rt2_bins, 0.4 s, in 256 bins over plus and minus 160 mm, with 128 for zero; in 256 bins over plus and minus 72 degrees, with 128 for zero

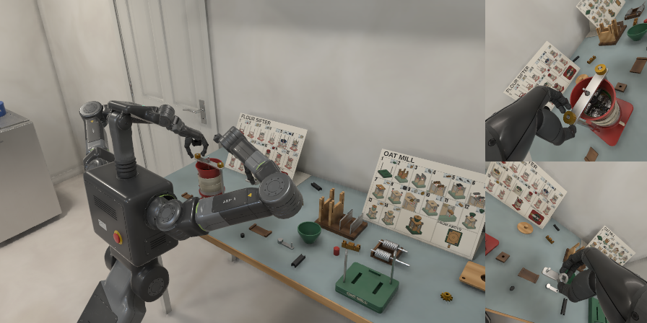R 395 -198 282, 0 -1 -100, 100 -4 0, 15, tips 16 33 124, 24 63 125, 5 62 125, -10 43 56, -22 42 51. L 446 198 245, 2 -2 -100, -91 42 -2, 32, tips 15 -23 124, 24 -71 125, 6 -71 125, -10 -40 66, -21 -39 59. Base. Camera -492 -1056 991, 62 64 -46, 70 -71 -6

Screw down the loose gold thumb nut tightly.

0 128 128 128 128 128 128 254 128 128 128 128 128 128 128 128 128 128 128 128 128 128 128 128 128 128 128 128 198 170 128 128 128 128 128 128 128 128 128 128 128 128 128 128 128 128 128 128
